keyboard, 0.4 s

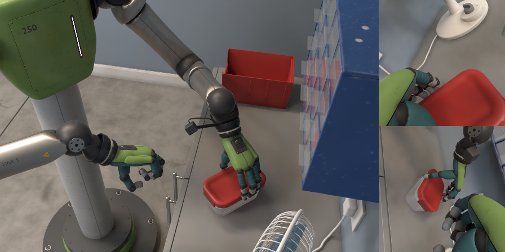R -96 773 556, 30 90 -30, 84 -10 54, 12, tips 17 28 107, 18 66 108, 6 44 74, -10 40 66, -21 39 59. L 120 877 641, -1 100 -6, -52 5 85, 93, tips 15 8 124, 21 -100 125, 4 -100 126, -13 -100 122, -28 -95 107. Camera 1781, 0 72 70, 100 0 0

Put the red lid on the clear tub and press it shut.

L> d1 f8 x15
